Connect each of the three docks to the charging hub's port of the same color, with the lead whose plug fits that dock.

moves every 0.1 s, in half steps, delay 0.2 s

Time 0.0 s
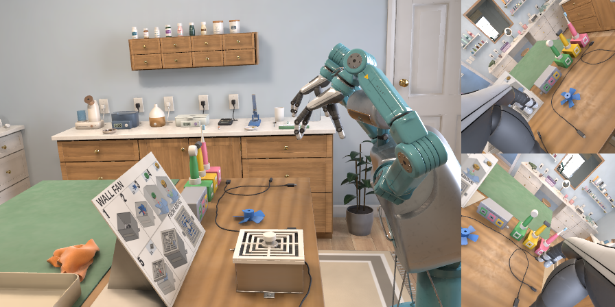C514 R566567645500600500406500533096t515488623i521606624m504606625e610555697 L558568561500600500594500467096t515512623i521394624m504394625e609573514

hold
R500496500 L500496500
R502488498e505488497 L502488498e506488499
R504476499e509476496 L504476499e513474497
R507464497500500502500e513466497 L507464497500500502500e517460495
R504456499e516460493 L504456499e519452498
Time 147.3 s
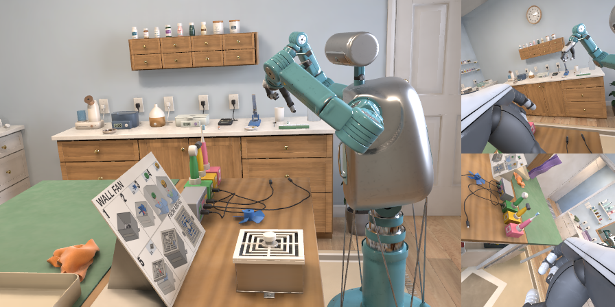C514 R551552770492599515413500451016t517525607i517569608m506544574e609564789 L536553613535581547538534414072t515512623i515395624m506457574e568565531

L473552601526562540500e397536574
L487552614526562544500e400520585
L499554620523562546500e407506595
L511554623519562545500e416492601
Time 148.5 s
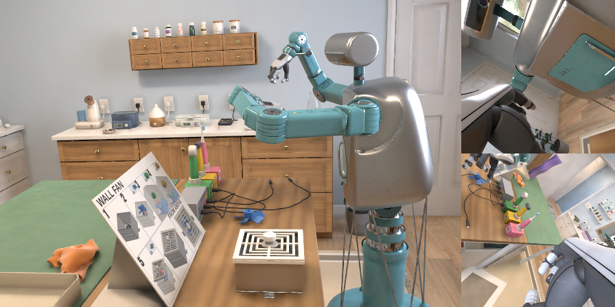C514 R551552770492599515413500451016t517525607i517569608m506544574e609564789 L542587676521589539408532477072t515512623i515395624m506457574e524560590

L518546532502538529500e503460566
L514544523501534525500e506462558
L507536518500528520500e508468549
L504528511499522516500e508476540
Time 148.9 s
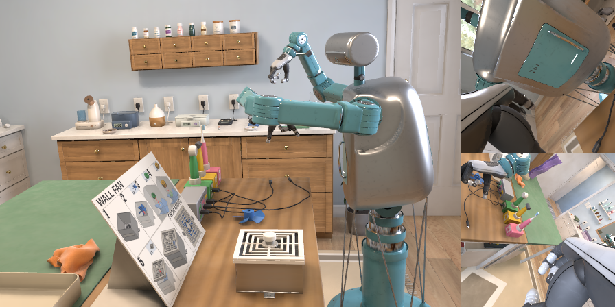C514 R551552770492599515413500451016t517525607i517569608m506544574e609564789 L546598684513592536401512507072t515512623i515395624m506457574e525552604

L503522507498518512500e508480530
L501514504498512508500
hold
hold
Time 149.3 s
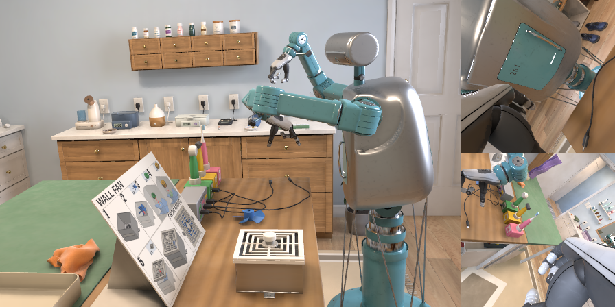C514 R551552770492599515413500451016t517525607i517569608m506544574e609564789 L546604686509594533403502522072t515512623i515395624m506457574e526548611

L500500500
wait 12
L498504502i500502501
L489520504500500502500t500494502i500512502
L480542506t500489501i500517499e492544507
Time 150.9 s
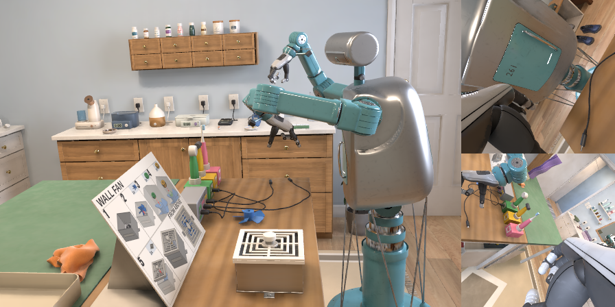C514 R551552770492599515413500451016t517525607i517569608m506544574e609564789 L546604686508594533403501523072t515512623i515395624m506457574e526548611

L471562510t500489501i500513497e490570510
L467574511t500490499i500510489e493572515
L462578515t500491495i501511484e499560522
L464576517t500489489i501511487e504548527
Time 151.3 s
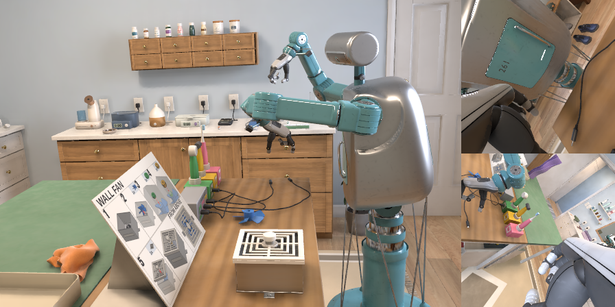C514 R551552770492599515413500451016t517525607i517569608m506544574e609565789 L542614688508594533403500523051t515501625i515412622m506457574e525560614

L469570514t500488483i501510493e507540526
L476560509502500502500t500490487i501509499e504534521
L480548508t501489493i501505500e505528515
L487540505t501490498i500503500e505524513
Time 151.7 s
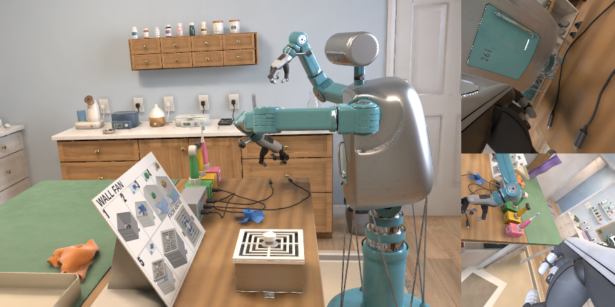C514 R551552770492599515413500451016t517525607i517569608m506544574e609564789 L535629691508594533403500523029t516486611i516427608m506457574e526569619

L489528504t500498499i500504499e504516511
L493522503i500501500
Lt500500499
Lt501496500
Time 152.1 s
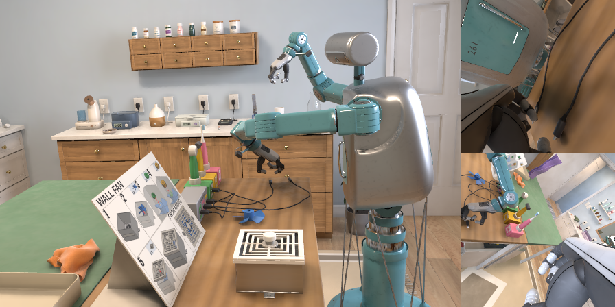C514 R551552770492599515413500451016t517525607i517569608m506544574e609564789 L532637692508594533403500523018t516478607i517433608m506457574e527573621

Lt500497500i500503499m500500499
L500500500t500499500i500499500m500499500
Lt500499500i500499500
L500502498500498500500m500500501
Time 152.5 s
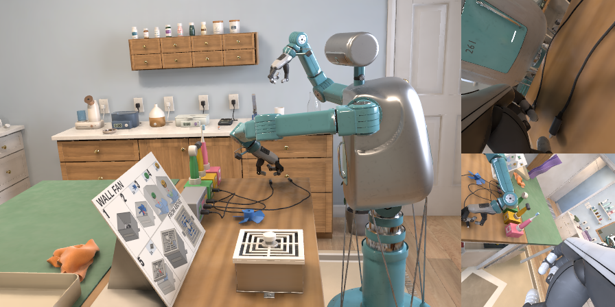C514 R551552770492599515413500451016t517525607i517569608m506544574e609564789 L532638692507594533403499523016t517476606i517433607m506457574e527573621

L503506496500492500500
L503510495500486500500
L501510494500484498500
L500510492500486498500
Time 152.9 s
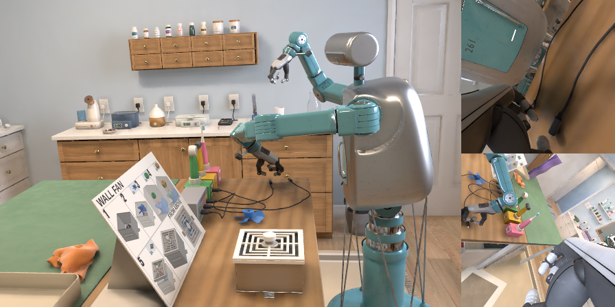C514 R551552770492599515413500451016t517525607i517569608m506544574e609564789 L532638692506594534402499520016t517475606i517432608m506456575e526574619

L502510492500486500500
L501512494498486500500
L501510494500486500500
L501510494500488500500
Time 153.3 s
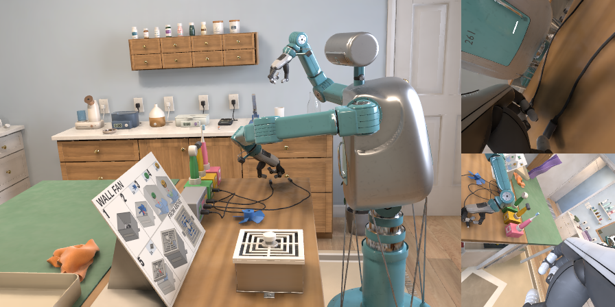C514 R551552770492599515413500451016t517525607i517569608m506544574e609564789 L532641690503594534400500509015t517475606i517432608m506456575e525575615

L501510494500488500500
L503512496500492498500
L500512498
L500510500e502498502
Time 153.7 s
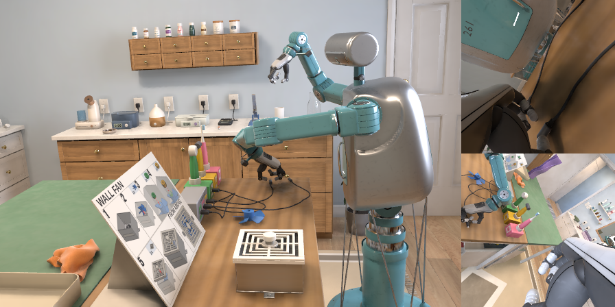C514 R551552770492599515413500451016t517525607i517569608m506544574e609564789 L532643689500594534400500500015t517475606i517432608m506456575e525576612

L500506500e501496504
L498504500
L498506500
L500506500
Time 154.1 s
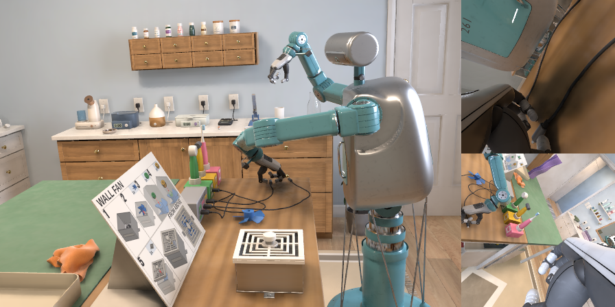C514 R551552770492599515413500451016t517525607i517569608m506544574e609564789 L533645689500594534400501500015t517475606i517432608m506456575e525576612

L500506500
L500504500
L500506500
L500500500
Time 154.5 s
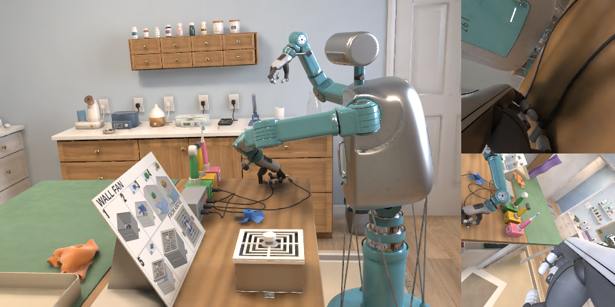C514 R551552770492599515413500451016t517525607i517569608m506544574e609564789 L532646689500594534400501500015t517475606i517432607m506456575e525577612

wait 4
Li500499501
hold
hold
L498502500t501495500i500505500
hold
Li501505500
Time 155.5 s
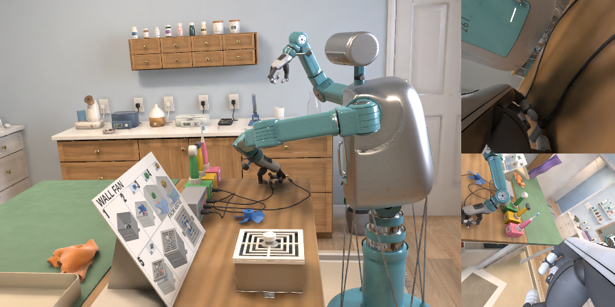C514 R551552770492599515413500451016t517525607i517569608m506544574e609564789 L532646689501594534400501500014t517474606i517432608m506456575e525577612

L500502500i500505500
Lt500499500i500505500
Lt500498500i501505500
Lt500497500i501505500
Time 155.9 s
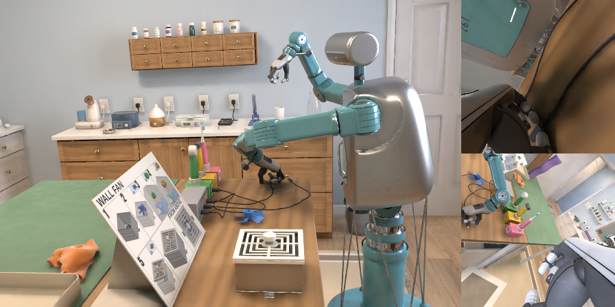C514 R551552770492599515413500451016t517525607i517569608m506544574e609564789 L532646689501594534400501500007t518469606i518439607m506457575e525577612

Lt500496500i500504501
L500498500i500502501
L500494500t500498498i500502498m500500499
L500488500t501494496i501506496m500500497
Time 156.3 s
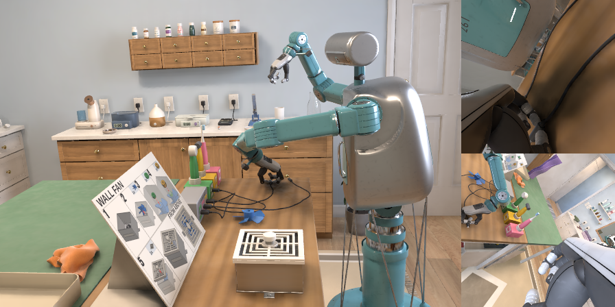C514 R551552770492599515413500451016t517525607i517569608m506544574e609564789 L532645689500594534400501500002t517467607i518442608m506457575e525577612

L500480502
L502474502t501498499i501503499m500500497
L502474502i501503498m500500497
L502476500t500498499m500500497
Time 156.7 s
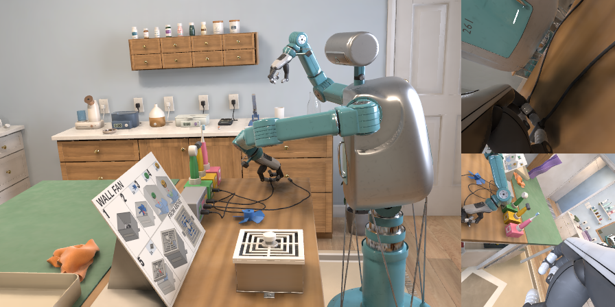C514 R551552770492599515413500451016t517525607i517569608m506544574e609564789 L532642689500594534400500500001t518466606i519443607m506456571e525575612

L500478500t500496499i501505498m500500497
L500484500
Lm500500497
hold
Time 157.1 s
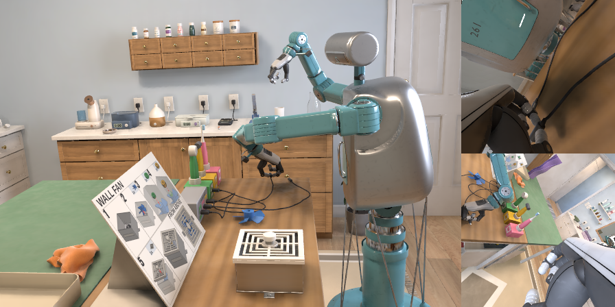C514 R551552770492599515413500451016t517525607i517569608m506544574e609564789 L532637689500594534400500500001t518466606i519443608m507456568e524573611

Lt500496498m500500497
hold
L498498500500498500500t500495497i500506497m500499498
L493484496500496500500t500493497i501508496
L483470492500490500500m500499499e497476485
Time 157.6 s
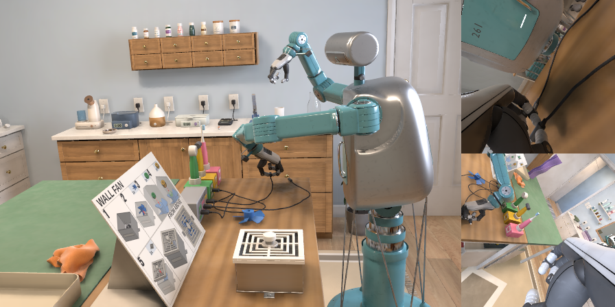C514 R551552770492599515413500451016t517525607i517569608m506544574e609564789 L533637689500594534400501500001t518466606i519443608m507456564e524573611

L470474486500478500500t500492497i502509496
L461488482500466500500
L457498479500458500500
L459502481500452500500t501492496i501508495
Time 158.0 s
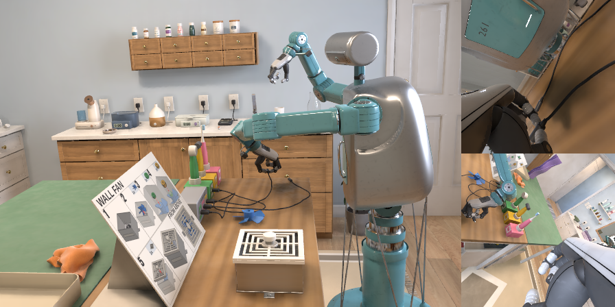C514 R551552770492599515413500451016t517525607i517569608m506544574e609564789 L528633687496594534401500488002t518466606i519444608m507455563e524569605

L463504482500450500500e500484453
L463504482500450502500
L463504482500450502500t501491496i501509494
L462504484500450500500t501492497
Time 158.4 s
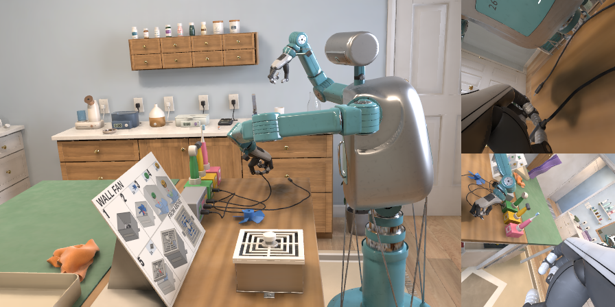C514 R551552770492599515413500451016t517525607i517569608m506544574e609564789 L519633683485594530410500456001t518466606i520444608m507455563e524566595

L462504484500450500500i500508495
L462502484502450500500e505468477
L462504484502450500500
L461504484500450500500
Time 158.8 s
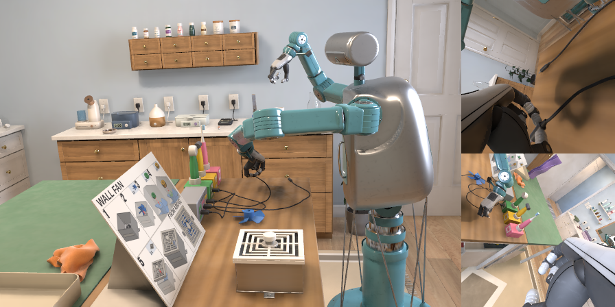C514 R551552770492599515413500451016t517525607i517569608m506544574e609564789 L511634680475594523432500427002t518466607i519444608m507455563e524562589

L458504485500450500500
L458502487500450502500t501491495i502509494
L459504489500456502500
L461504490500462500500t501489494i502511493e505456534
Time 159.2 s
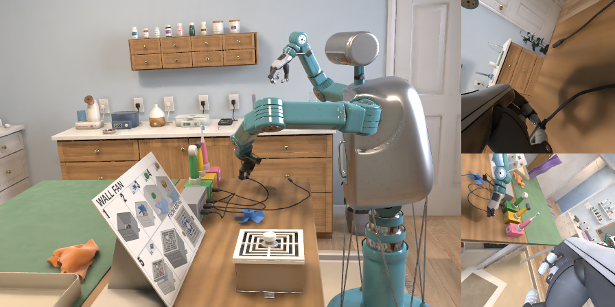C514 R551552770492599515413500451016t517525607i517569608m506544574e609564789 L502635676468594513462500407002t518466607i519444608m507455563e525552590

L455506491500474500500t501490495i502510494m500500499e501490516
L450506494500482500500t501492496i502508495e494524499
L451508500e493546486
L455508501t500491496i501509494e492552488
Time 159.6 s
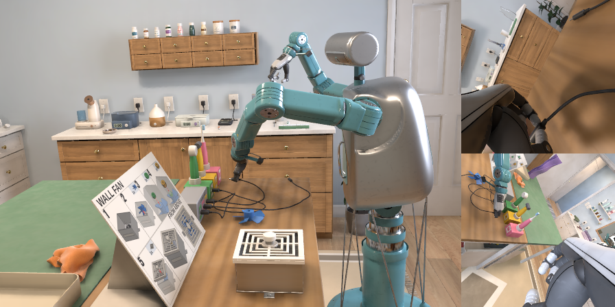C514 R551552770492599515413500451016t517525607i517569608m506544574e609564789 L493636674466594505485500401002t518466606i519444608m507455563e525549594

L465506503t500489495i501511493e495540495
L477504501t501488494i503512492
L487502501t500489495i502511493
Lt500492497i502508495
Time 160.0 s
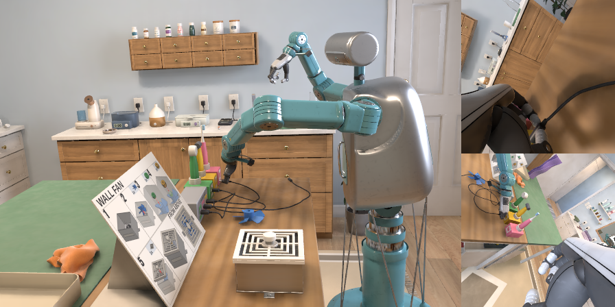C514 R551552770492599515413500451016t517525607i517569608m506544574e609564789 L485637674466594504487500401001t518466606i519444608m507455562e524558592

L500500500
hold
hold
L498500502500494500500
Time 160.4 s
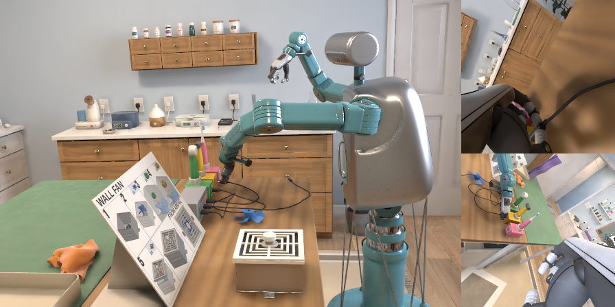C514 R551552770492599515413500451016t517525607i517569608m506544574e609564789 L484638674466594504487500401001t517466607i520444608m507455562e524559592

L495500503498488498500e500492512
L494500507499486496500
L493502505499486496500
L493500503
